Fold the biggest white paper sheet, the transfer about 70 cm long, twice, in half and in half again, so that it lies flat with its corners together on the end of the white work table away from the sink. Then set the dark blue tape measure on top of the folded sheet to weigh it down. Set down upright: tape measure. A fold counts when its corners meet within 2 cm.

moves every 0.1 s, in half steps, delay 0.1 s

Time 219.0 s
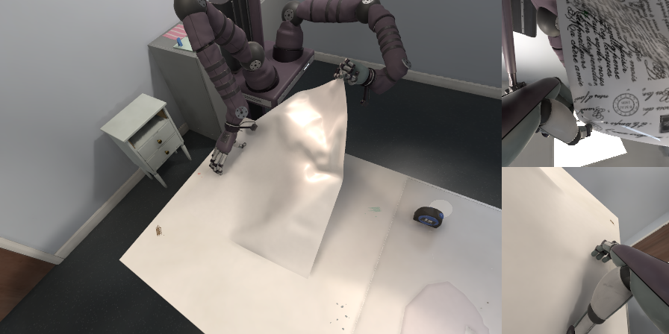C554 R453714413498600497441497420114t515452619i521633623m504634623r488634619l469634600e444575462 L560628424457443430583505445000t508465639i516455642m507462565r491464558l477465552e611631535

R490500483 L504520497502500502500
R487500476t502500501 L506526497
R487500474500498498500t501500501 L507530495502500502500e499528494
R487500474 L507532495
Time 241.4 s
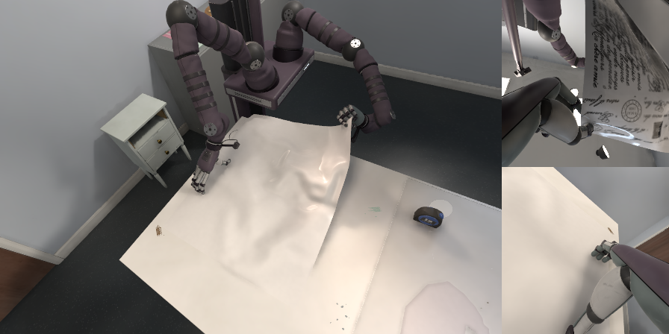C554 R436714392498600497441497419114t515452620i521633624m504634623r488634619l469634600e436582461 L570677416471447420578535448000t510465640i516457642m507462565r491464558l477465552e600667524

hold
hold
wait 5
Rt498501500m500497501
R500502504 L498496502
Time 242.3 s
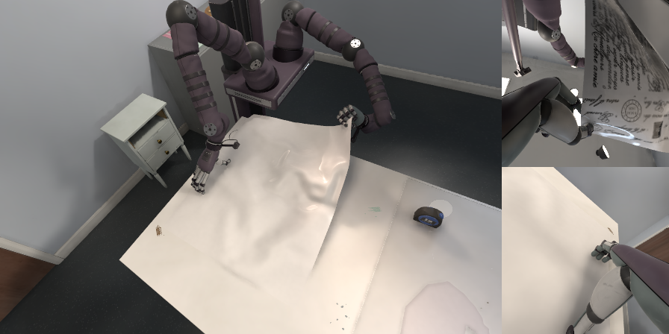C554 R436713392498600498441497419114t515452620i521633624m504634623r488634619l469634600e436582461 L570677416471447420578535448000t510465640i516457642m507462565r491464558l477465552e600667524

R502502502 L496490500
R506502501t499501501 L493482495
R508502499 L489474493
R510502497500502498500t500501501 L485470490
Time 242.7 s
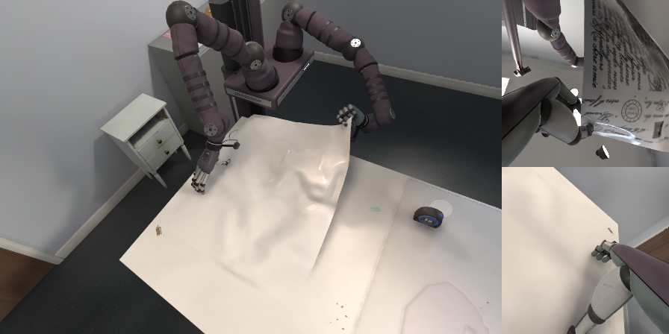C554 R436714391498600498441497419114t513452620i521633624m503633623r488634619l469634600e435582461 L570675416471447420578535448000t510465640i516457642m507462565r491464558l477465552e600667524

R513502496t501501501m502498502 L485468490
R515502496t502501501 L483468488
R515502496i501500500 L483468488
R515502496500500500500t502501501 L483468488e500490496
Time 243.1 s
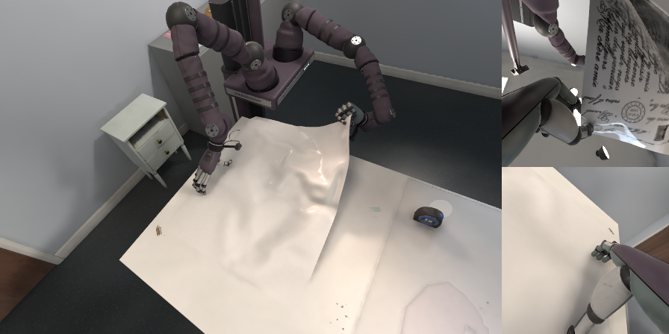C554 R438714390498600498440497420114t514452620i521633624m503634623r488634619l469634600e435582460 L567670413471447420578535448000t510465640i516457642m507462565r491464558l477465552e600664523

R513502496t502501501m502497502 L485470488
R513502496 L487472488
R511502495m503497502 L489474491
R508502497498500498500t502501501 L491480493
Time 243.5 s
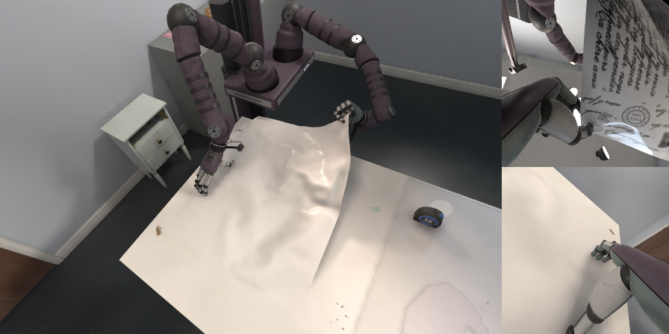C554 R440714389498600498440497420114t515452620i521633624m504634623r488634619l469634600e436583459 L564665410471447420578535448000t510465640i516457642m507462565r491464558l477465552e600661522

hold
hold
R504502502m501498501
hold
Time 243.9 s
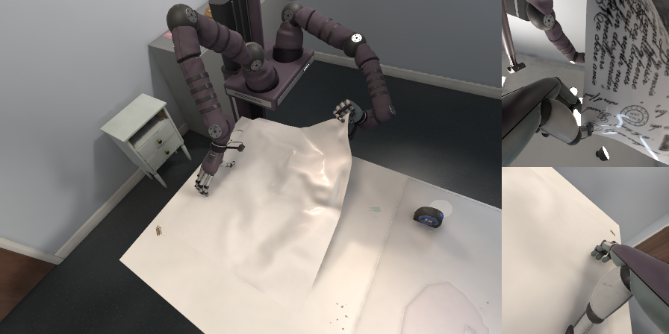C554 R440713389498600497439497420114t516452620i521633624m505633624r488634619l469634600e436584459 L564663410471447420578535448000t510465640i516457642m507462565r491464558l477465552e600661522

hold
Rt502502502m500498501
R502494502
R504476502
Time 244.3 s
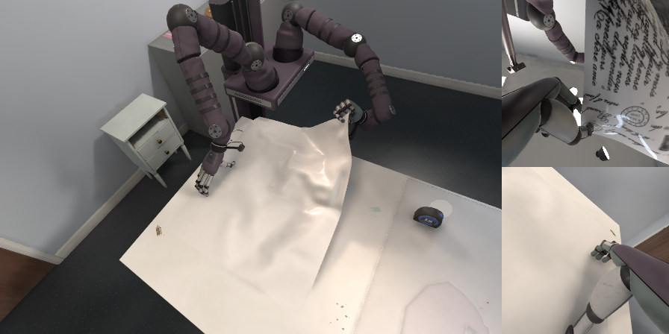C554 R440714389498600497440497420114t516452620i521633624m505634623r488634619l469634600e436584459 L564663410471447420578535448000t510465640i516457642m507462565r491464558l477465552e600661522

R501456504500500500500
R500440504t499500500m499501500
R499436506t498499499m499501499
R503438504499498496500m499502499
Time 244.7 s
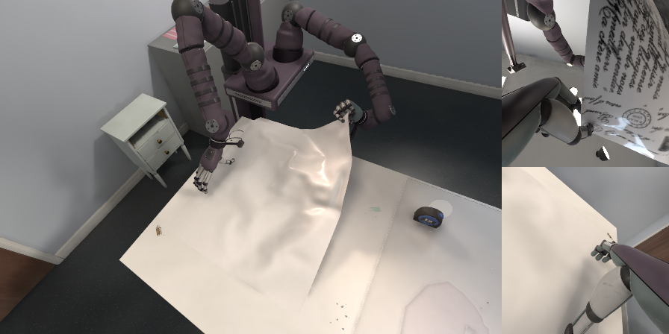C554 R441706389498600497440497420114t517453621i521633624m504632624r488634619l469634600e441578461 L564663410471447420578535448000t510465640i516457642m507462565r491464558l477465552e600661522

R511442505495496493500t499499499m500501499
R523444509493496493500
R541448513493494493500e613452514
R556452519495494491500
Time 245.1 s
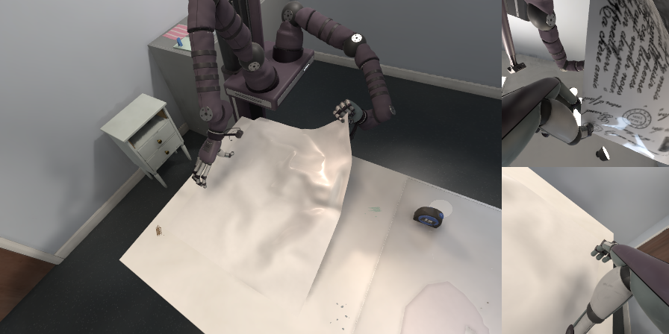C554 R445695390502600494441496419114t515452620i521633624m504634623r488634619l469634600e462566466 L564663410471447420578535448000t510465640i516457642m507462565r491464558l477465552e600660522

R570458523495494491500
R580462524493494491500
R588468523493494493500
R590476523493496491500
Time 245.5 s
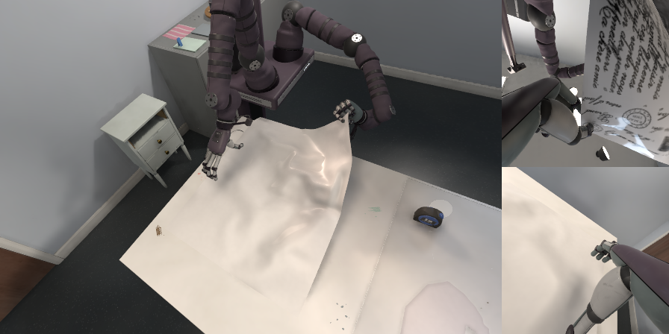C554 R459688393507599490444496417114t515452620i521633624m504634623r488634619l469634600e482561472 L564664410471447420578535448000t510465640i516457642m507462565r491464558l477465552e600660522

R588484523495496493500
R582490522497496494500
R566494518
R539498513499498496500
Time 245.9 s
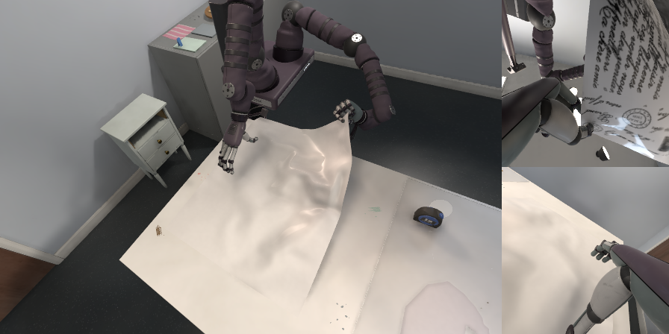C554 R474686396510599488446496416114t515452620i521633624m504634623r488634619l469634600e492560477 L564664410471447420578535448000t510465640i516457642m507462565r491464558l477465552e600660522

R515498506
hold
R500498502500500500500
hold
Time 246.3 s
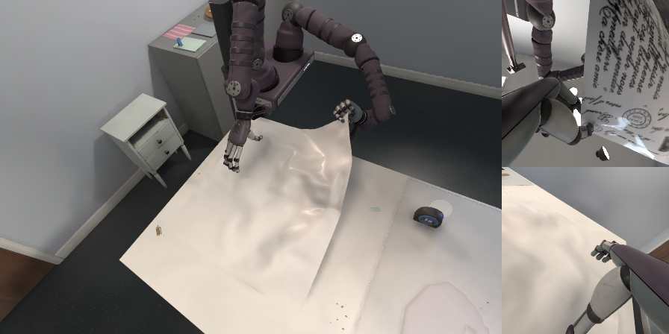C554 R476686397511599488446496416114t515452620i521633624m504634623r488634619l469634600e494560478 L564664409471447420578535448000t510465640i516457642m507462565r491464558l477465552e600660522

hold
Ri500499500
Rt500503503i500495504m500497502r500499501
Rt500510510i500487511m500491508r500494505l500497503
Rt500518515i500481515m500485513r500486511l501492508
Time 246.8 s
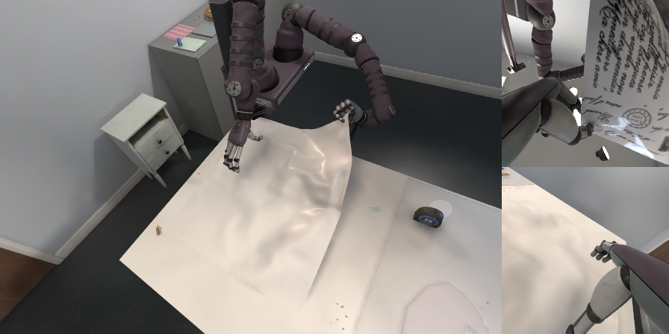C554 R476686397511599488446496416114t515454622i521630626m504632625r488633619l469634600e494560478 L564663410471447420578535448000t510465640i516457642m507462565r491464558l477465552e600660522

Rt500518512m500482513r500483513l502485513
Rt500513507i500488506r499489509l502484512
Rm500491504r500490506
Rr500493503l501493505
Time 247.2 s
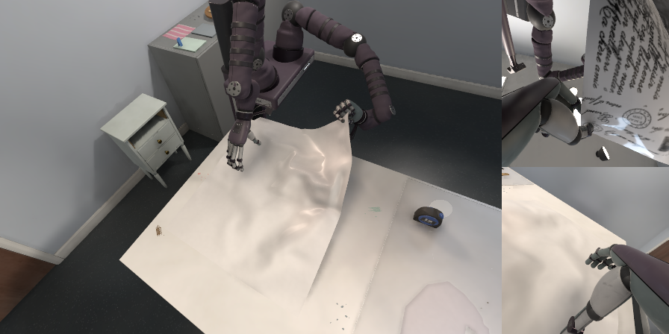C554 R476686397511599488446496416114t515475637i521610640m504612639r487616634l471614616e494560478 L564664410471447420578535448000t510465640i516457642m507462565r491464558l477465552e600660522

hold
R507498509r500498501
R529498524498500498500
R554496537496498498500
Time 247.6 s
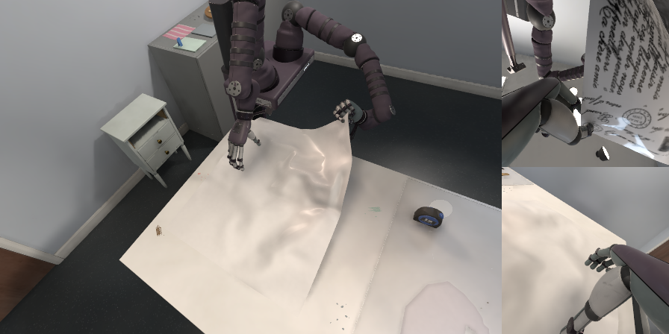C554 R476686397511599488446496416114t515475637i521610640m504610640r487611636l472610619e494560478 L564664409471447420578535448000t510465640i516457642m507462565r491464558l477465552e600660522

R575496547497496496500
R586496555497496496500
R592498558497496496500
R594498556497496496500
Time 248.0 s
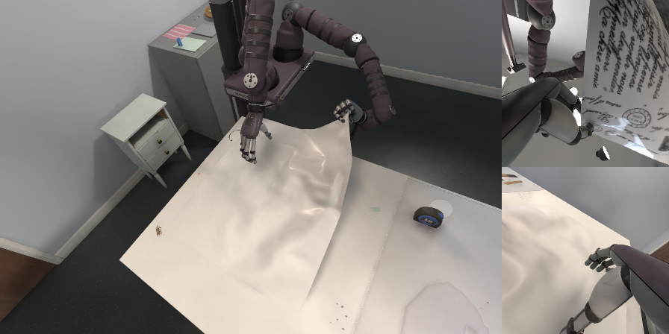C554 R490686405514598486447495415114t515475637i521610640m504610640r487610636l472610619e506560486 L564664410471447420578535448000t510465640i516457642m507462565r491464558l477465552e600660522

R594498552497496494500
R589498545497496494500
R580498538495496493500
R571500529495496495500
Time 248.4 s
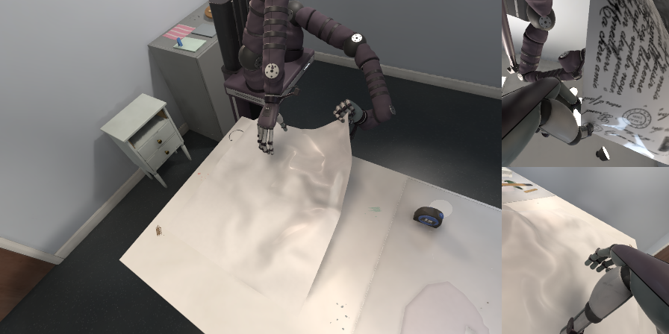C554 R508686414517597483449494414114t515475637i521610640m504610640r487610636l472610619e515562501 L564663410471447420578535448000t510465640i516457642m507462565r491464558l477465552e600660522

R558508517497496496500
R549524510
R542548503e592546491
R536566500
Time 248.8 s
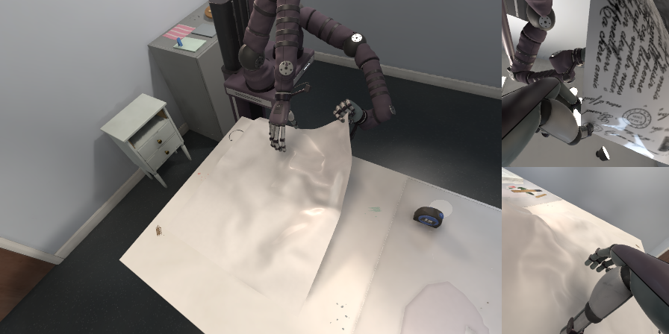C554 R518690416519596482451494413114t515475637i521610640m504610640r487610636l472610619e525566504 L564663410471447420578535448000t510465640i516457642m507462565r491464558l477465552e600660522

R526574499
R516572498
R506562501
R502550502e575574493
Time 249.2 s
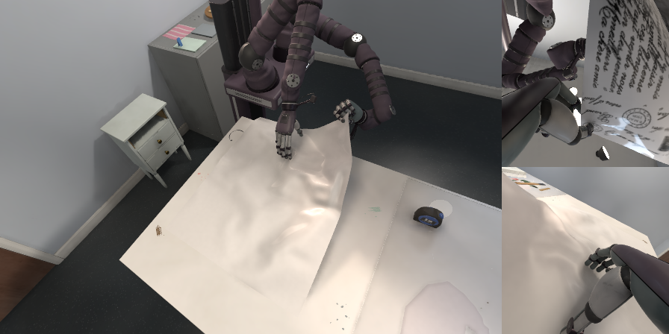C554 R522701415519596482451494413114t515475637i521610640m504610640r487610636l472610619e541577501 L564664410471447420578535449000t510465640i516457642m507462565r491464558l477465552e600660522

R498536504
R498526504
R498518502
R500512502
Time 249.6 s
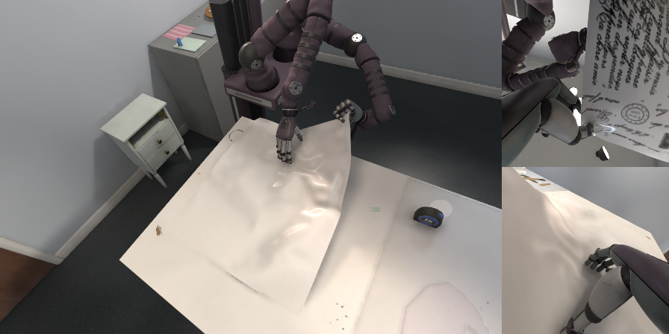C554 R522708416520596482451494413114t515475637i522609640m504610640r487610636l472610619e552589500 L564664410471447420578535448000t510465640i516457642m507462565r491464558l477465552e600660522

Ri499500501m500499501
hold
hold
Rm499499501
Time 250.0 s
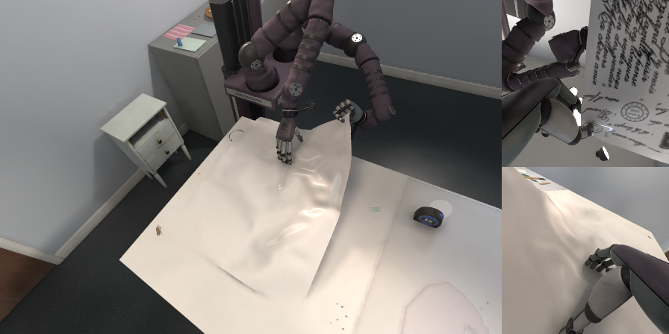C554 R522709416520596482451494413114t516475637i521610641m504610640r487611636l472610619e554590500 L564664410471447420578535448000t510465640i516457642m507462565r491464558l477465552e600660522

Rt498501500i500500499
hold
Rt497501500m499498500
hold
Rt497503501
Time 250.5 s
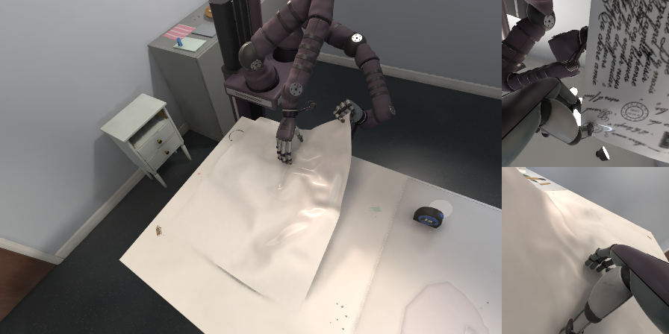C554 R522709415520596482451494413114t516475637i521609640m504610640r487611636l472610619e554590500 L564664410471447420578535448000t510465640i516457642m507462565r491464558l477465552e600660522

hold
Rt497504502
R496502500t497504501
R487502488
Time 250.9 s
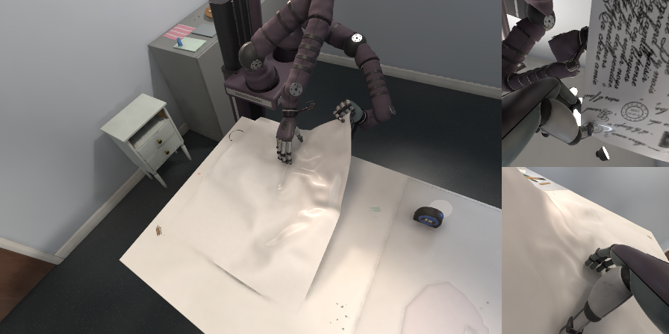C554 R522709415520596482451494413114t516476638i521610640m504610640r487611636l472610619e554590500 L564664410471447420578535448000t510465640i516457642m507462565r491464558l477465552e600660522

R479502475t497504501
R470502462 L498498502
R465502453 L496500501
R462502447t497503501m499500501e502516432
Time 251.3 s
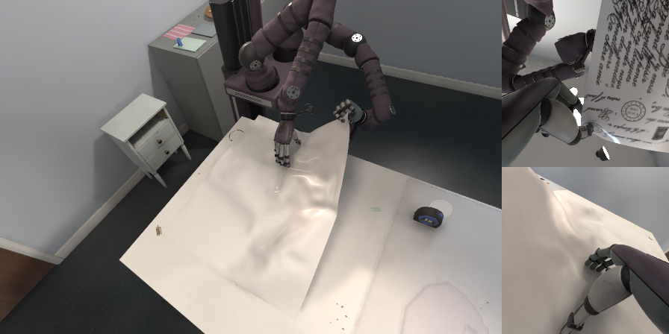C554 R518709410520596482451494413114t515476637i521609640m504608640r487610636l472610619e555592493 L564664410471447420578535448000t511465640i516457642m507462565r491464558l477465552e600660522

R459502441 L496500501
R455500436m499500501
R454502434i500500501m499502501
R448502429t500504502m498507501e483514411
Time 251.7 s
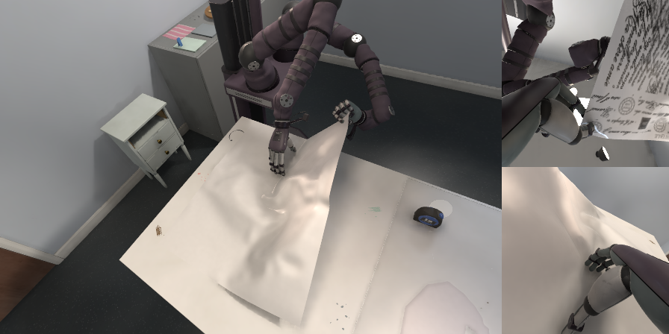C554 R513709400520596482451494413114t513476637i521609640m505603641r487610636l472610619e554594484 L563664410471447420578535448000t513465640i516457642m507462565r491464558l477465552e600661522

R446504429t500502501m498509500 Lt502490497
R441504426t501501500i499502499m497509500
R441504424t499502500m497508499e463512409
R439504420t498503501m498505500
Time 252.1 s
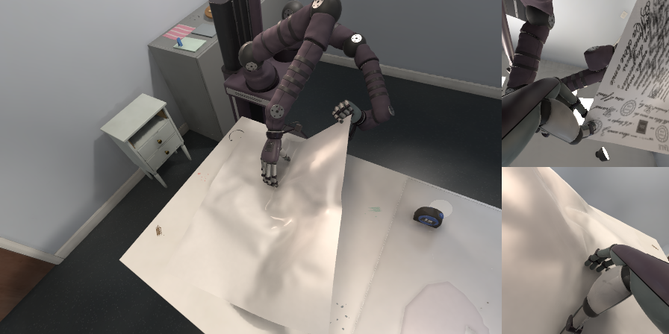C554 R504709387520596482451494413114t515473636i521609641m505608641r487610636l472610619e551596469 L563664410471447420578535448000t516465640i516457642m507462565r491464558l477465552e599660521

R438504416m497511500
R438502412t498499500m498508500
R436502412t496502500
R436502414
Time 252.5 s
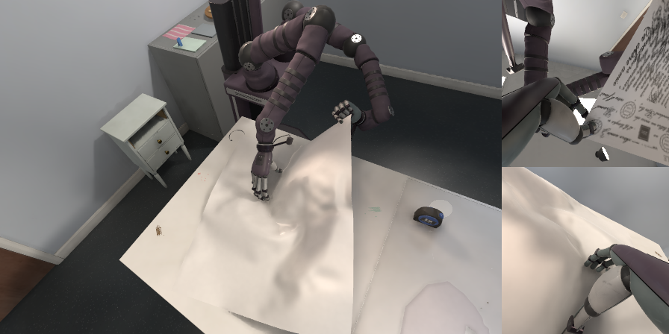C554 R494709373520596482451494413114t514470634i521609641m504610641r487610636l472610619e543598455 L563664409471447420578535448000t516465640i516456642m507462565r491464558l477465552e599660521

R440500416t499502500
R442502416
R440502416
R444504416t500503502m498507499
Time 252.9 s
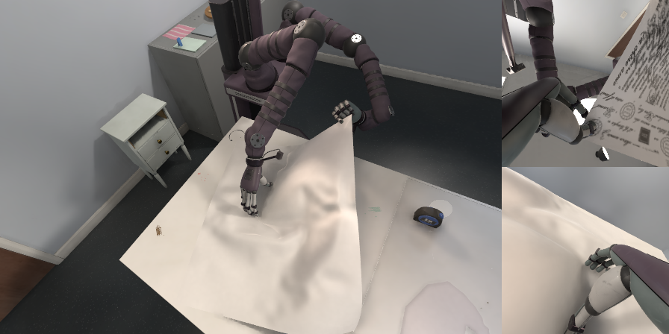C554 R484709357519596482451494413114t512470633i521610640m504608641r487610636l472610619e534600442 L563664409471447420578535448000t516465640i516456642m507462565r491464558l477465552e599660521

R441504420
R441504422m497514499
R439502426
R443504426t500504502m498512498e460554451
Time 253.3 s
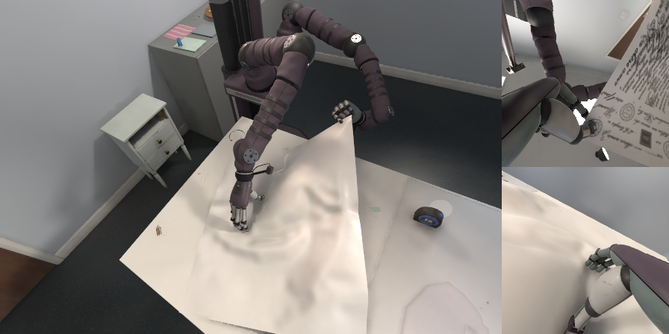C554 R475709343520596482451494413114t512469633i521610640m504608640r487610636l472610619e525605433 L563664409471447420578535448000t517465640i516456642m507462565r491464558l477465552e599660521

R444502429
R450504431m497516498
R453500436
R457502442t501503502 L505496507
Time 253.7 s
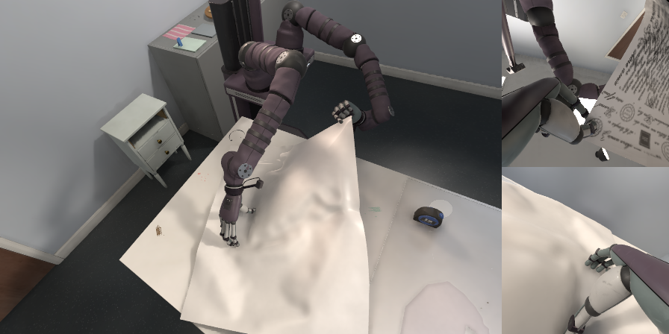C554 R467709331520596482451494413114t513471634i521610640m503616640r487610636l472610619e518613425 L563664409471447420578535448000t518466640i516455642m507462565r491464558l477465552e599660521

R464500449t501502502m501497501e467550472
R467500454t502502502m502490501
R473500460t501503501m502489501
R481500473t501504501m501492501
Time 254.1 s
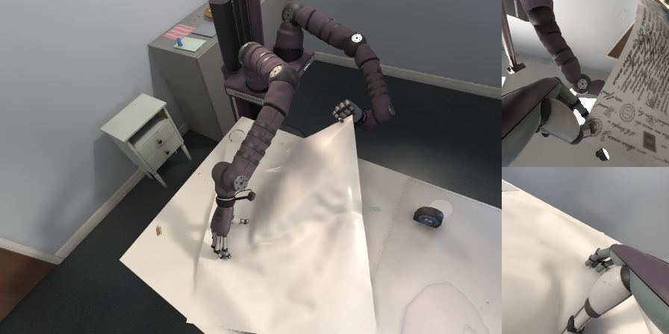C554 R460709322519596482451494413114t515472635i521610640m503614640r488609636l472610619e512621420 L563664410471447420578535449000t518466640i516455642m507462565r491464558l477465552e600660522

Rt500503501
Rt500499500
Rt500498499
R502502502500500498500m499503501
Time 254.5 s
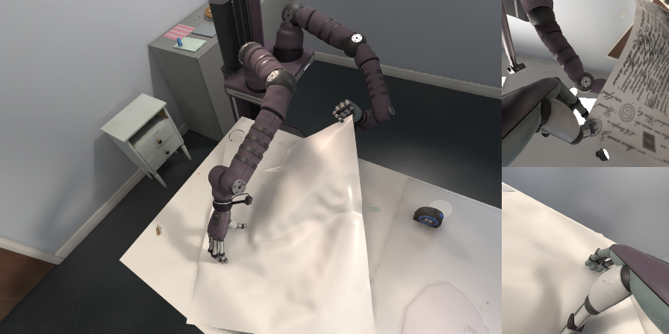C554 R458709319519596482451493413114t515473636i521610640m505606640r487610636l472610619e510624418 L563664410471447420578535448000t518466640i516455642m507462565r491464558l477465552e600660522

hold
Rt500502502m499504501
Rt500503502m499505501
Rt500503502m499506501
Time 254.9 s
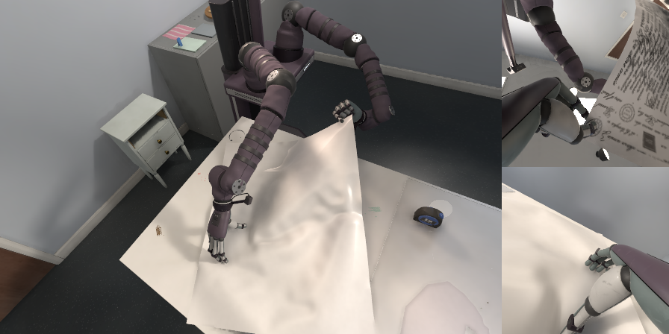C554 R459709319519596481451493413114t515472636i521610640m505606640r487610636l472610619e510624419 L563664410471447420578535448000t518466640i516455642m507462565r491464558l477465552e600660522

R500502500t500504502
Rt500504502m499506500
hold
Rt500505502
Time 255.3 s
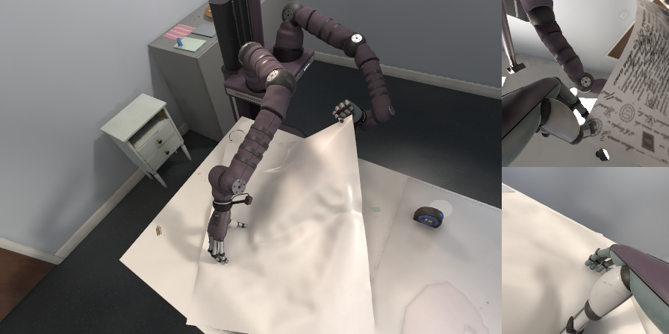C554 R459709319520596482451494413114t516473636i521610640m504610641r487610636l472610619e509624418 L563664410471447420578535448000t518466640i516455642m507462565r491464558l477465552e600660522

hold
Rt499506502m498502500
R500502502
R497502510500502500500t499506502
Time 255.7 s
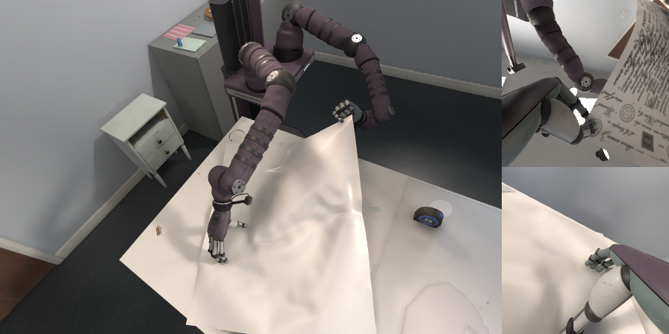C554 R459709319520596482451494413114t516474637i521610640m504611640r487610636l472610619e509624418 L563664410471447420578535448000t518466640i516455642m507462565r491464558l477465552e600660522

R494502517500504500500
R489502527500506500500t498505502m499499501
R486502533500508500500
R483502538500510500500t496503501m499496501
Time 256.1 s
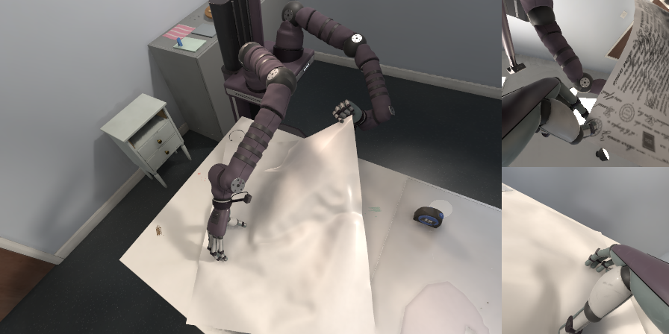C554 R457709322520596481448494415114t518477638i521610640m504614640r487610636l472610619e510622419 L563664409471447420578535448000t518466640i516455642m507462565r491464558l477465552e600660522

R483502542500510502500t495502500
R480502546500510502500t495501500m499495500e515486510
R480504548500510502500m499495500
R480502550500510500500t495499499
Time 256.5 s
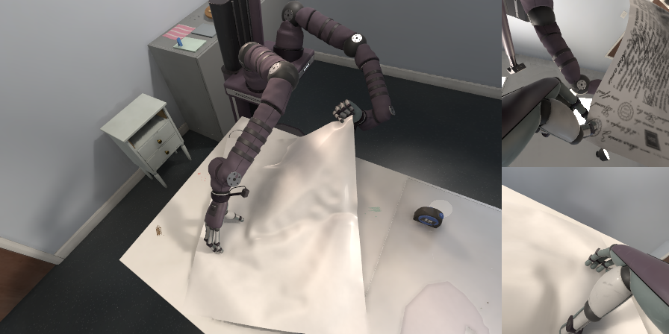C554 R454709328519596480443494418114t517478638i521610640m503611640r487610636l472610619e512619421 L563664410471447420578535448000t518466640i516455642m507462565r491464558l477465552e600660522

R481502552500512500500
R481500554500512502500t495498499m500498501
R483500556500512502500
R485500559500512500500e516478514
